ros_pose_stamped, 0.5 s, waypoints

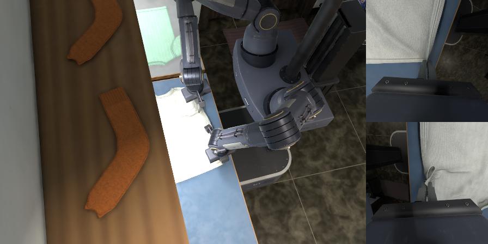R 357 -22 82, -22 -3 -98, 97 13 -22, 4. L 333 241 54, -21 -3 -98, -97 -13 22, 3. Base. Camera 715 683 1450, -17 -41 -90, -96 27 7
right_pose: {position: {x: 0.3570, y: -0.0218, z: 0.0824}, orientation: {x: -0.653, y: -0.749, z: 0.083, w: 0.073}}
right_gripper: {position: 0.0043}
left_pose: {position: {x: 0.3333, y: 0.2414, z: 0.0543}, orientation: {x: 0.750, y: -0.653, z: -0.071, w: 0.082}}
left_gripper: {position: 0.0027}
base: {forward: 0.0000, left: 0.0000, turn_left: 0.000}

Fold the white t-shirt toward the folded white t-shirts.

right_pose: {position: {x: 0.4194, y: -0.0125, z: 0.0825}, orientation: {x: -0.647, y: -0.741, z: 0.134, w: 0.120}}
right_gripper: {position: 0.0000}
left_pose: {position: {x: 0.3677, y: 0.2455, z: 0.0549}, orientation: {x: 0.742, y: -0.646, z: -0.117, w: 0.134}}
left_gripper: {position: 0.0050}
base: {forward: 0.0000, left: -0.0001, turn_left: -0.001}
